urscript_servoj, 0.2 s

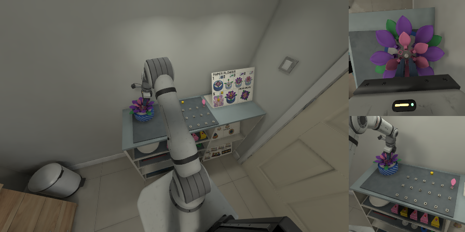R joints 9 45 80 20 56 82, 700 -43 123, 6 27 -96, 98 -22 0, 10. Torso joints 513. Camera -8 109 724, 58 -35 -73, -51 -86 0
servoj([0.1624, 0.7865, 1.3952, 0.3409, 0.9703, 1.4317])
rq_move(232)
set_torso([0.513])

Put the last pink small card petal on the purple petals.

servoj([0.1639, 0.7704, 1.3903, 0.3363, 0.9903, 1.4384])
